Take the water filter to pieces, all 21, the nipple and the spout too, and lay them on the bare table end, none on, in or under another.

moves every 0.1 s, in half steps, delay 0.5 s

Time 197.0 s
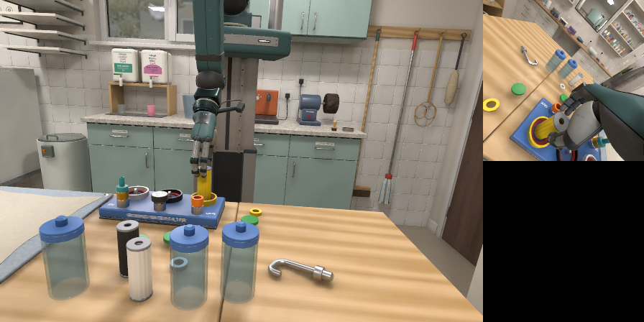C515 R480556425500600501489501401043t515519624i521577625m504579625e478416440

Ri500487499m500489500
Rt500510500i500495500m500489500
Rt500497500i500501500m500496500
R500500500500500500500t500500499i500499500m500501500
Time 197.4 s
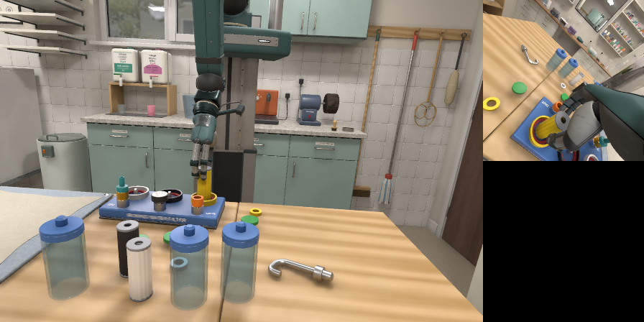C515 R480556425500600500489500401046t515516624i521577626m504578625e478416440

Rt500506498i500495499m500500499
Rt501512498i500492499m500498499
Rt500509498i500494498
Ri500494498m500497499
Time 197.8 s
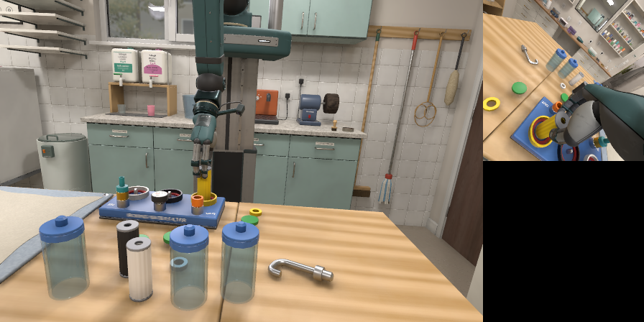C515 R480556425500600500489500401029t515524625i521569625m504567626e478416440

hold
Rt501508499
hold
R500496500
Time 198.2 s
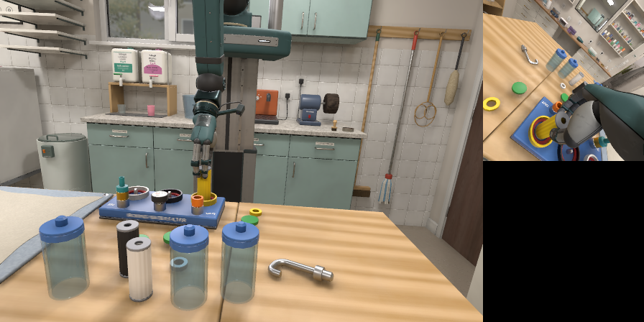C515 R480556425500600500489500401027t515525624i521567625m504567625e478416440

R500482500
R500464500
R500450500
R500444496
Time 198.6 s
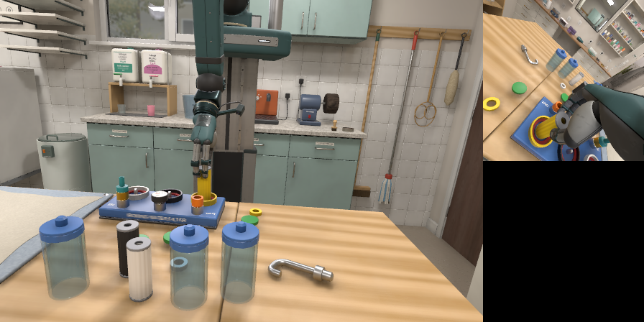C515 R480556425500600500489500401027t515525624i522567625m504567625e478416440

R504448477500498500500
R510458452500496500500
R515476426500494500500
R519494408500494500500
